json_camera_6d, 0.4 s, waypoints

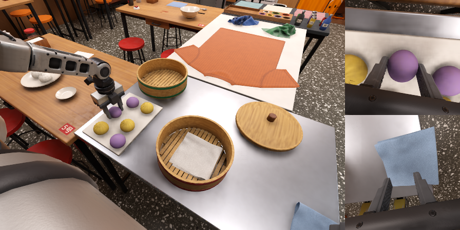R 382 268 359, -14 58 80, 80 54 -25, 40. L -245 -14 704, 0 67 74, 65 -56 51, 52. Base. Head 32 48. Camera 1323, 0 -67 -74
{"right": {"position": [0.382, 0.268, 0.359], "rotation": [0.578, -0.611, 0.541, 0.805, 0.537, -0.252], "gripper": 0.040}, "left": {"position": [-0.245, -0.014, 0.704], "rotation": [-0.758, -0.482, 0.439, 0.652, -0.563, 0.507], "gripper": 0.052}, "base": [0.000, 0.000, 0.000], "head": [0.557, 0.839]}

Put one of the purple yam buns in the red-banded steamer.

{"right": {"position": [0.382, 0.268, 0.360], "rotation": [0.578, -0.611, 0.541, 0.805, 0.536, -0.254], "gripper": 0.040}, "left": {"position": [-0.245, -0.023, 0.693], "rotation": [-0.758, -0.482, 0.439, 0.652, -0.564, 0.507], "gripper": 0.048}, "base": [0.000, 0.000, 0.000], "head": [0.555, 0.838]}
